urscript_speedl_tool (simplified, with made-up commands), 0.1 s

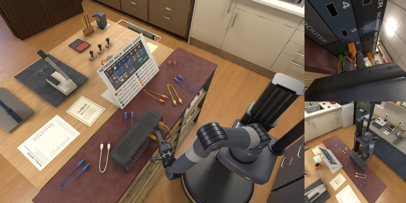R 36 1059 525, -34 0 94, 0 -100 0, 13. Base. Camera 2005, 0 82 58, 100 0 0

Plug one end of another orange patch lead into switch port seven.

speedl(in_tool([0.000, 0.000, 0.000, 0.00, 0.00, 0.00]), a=5)
rq_move(255)
set_base([0.000, 0.000, 0.00])
